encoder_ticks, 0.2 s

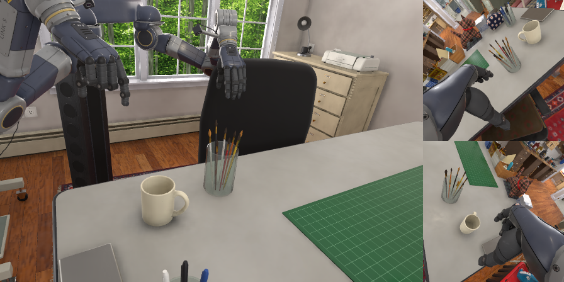R joints 87 75 -29 103 80 -114 3, 344 -455 297, 1 2 -100, 100 -2 1, 59, tips 15 -4 124, 16 97 125, 6 44 75, -10 40 67, -22 39 60. L joints 10 76 -49 86 66 -90 6, 498 -52 235, -1 -3 -100, -55 84 -2, 96, tips 15 12 123, 21 -106 124, 4 -106 125, -13 -107 122, -28 -104 102. Torso joints 530. Camera 696 -901 478, -23 87 -45, 95 30 9
3037,2898,1712,3220,2961,752,2078,59,15,-4,124,16,97,125,6,44,75,-10,40,67,-22,39,60,2161,2910,1491,3027,2796,1026,2114,96,15,12,123,21,-106,124,4,-106,125,-13,-107,122,-28,-104,102,530

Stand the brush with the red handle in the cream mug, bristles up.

3044,2903,1670,3225,2968,802,2153,42,15,9,124,16,83,125,6,43,75,-10,40,66,-21,39,60,2160,2910,1491,3026,2796,1026,2114,96,15,12,123,21,-106,124,4,-106,125,-13,-107,122,-28,-104,102,530
